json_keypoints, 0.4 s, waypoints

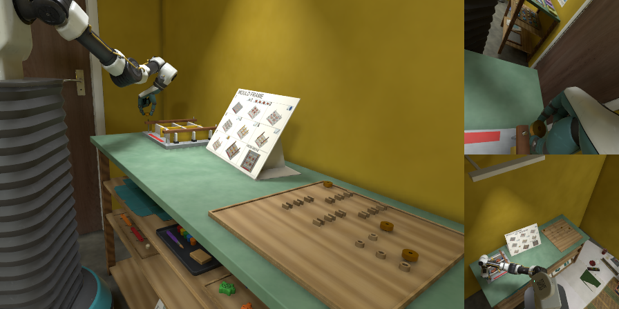R 517 -358 899, 0 0 -100, 4 100 0, 12, tips 15 27 124, 15 64 125, 7 45 63, -10 43 56, -22 42 51. Base. Camera -1021 -608 1126, 96 -11 -27, -10 -99 5
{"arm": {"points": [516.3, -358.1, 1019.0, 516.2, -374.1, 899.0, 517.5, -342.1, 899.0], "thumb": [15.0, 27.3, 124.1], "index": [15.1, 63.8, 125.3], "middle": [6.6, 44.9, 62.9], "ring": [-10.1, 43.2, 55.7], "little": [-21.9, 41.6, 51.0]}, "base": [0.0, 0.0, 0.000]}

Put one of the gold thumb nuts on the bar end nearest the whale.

{"arm": {"points": [514.7, -359.2, 1019.3, 514.6, -369.2, 899.3, 515.3, -349.2, 899.3], "thumb": [17.3, 47.2, 118.2], "index": [18.1, 44.8, 118.9], "middle": [6.6, 44.9, 62.8], "ring": [-10.3, 43.5, 55.5], "little": [-21.2, 40.8, 51.9]}, "base": [0.2, 0.1, 0.000]}
